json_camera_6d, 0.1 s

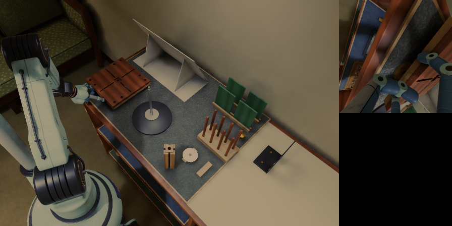R -386 -71 1279, 39 17 91, 62 -78 -12, 75, tips 0 29 102, 47 27 146, -46 27 147. Base. Camera 1876, 0 -56 -83
{"arm": {"position": [-0.386, -0.071, 1.279], "rotation": [-0.686, -0.605, 0.405, 0.616, -0.779, -0.120], "gripper": 0.075, "thumb": [0.000, 0.029, 0.102], "index": [0.047, 0.027, 0.146], "middle": [-0.046, 0.027, 0.147]}, "base": [0.000, 0.000, 0.000]}

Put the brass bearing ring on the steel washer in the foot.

{"arm": {"position": [-0.368, -0.085, 1.288], "rotation": [-0.687, -0.606, 0.402, 0.615, -0.779, -0.124], "gripper": 0.080, "thumb": [0.000, 0.029, 0.102], "index": [0.048, 0.031, 0.147], "middle": [-0.047, 0.032, 0.147]}, "base": [0.000, 0.000, 0.000]}
